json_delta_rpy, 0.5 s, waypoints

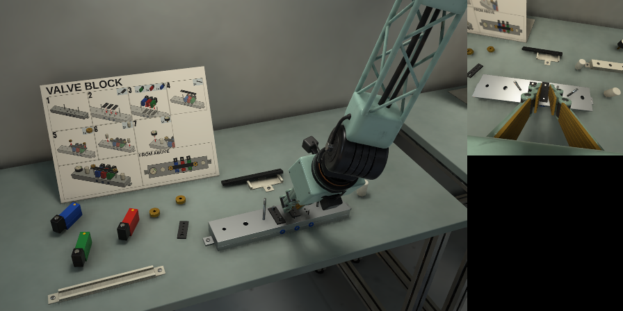R 489 -424 70, 0 -58 -82, -100 1 0, 21. Camera 928 338 823, -28 -76 -58, -94 34 1

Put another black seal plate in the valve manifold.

{"arm": {"position": {"x": -0.1, "y": -0.2, "z": -11.2}, "rotation": {"roll": 0.3, "pitch": 0.5, "yaw": 0.5}, "grip": 0.00}}
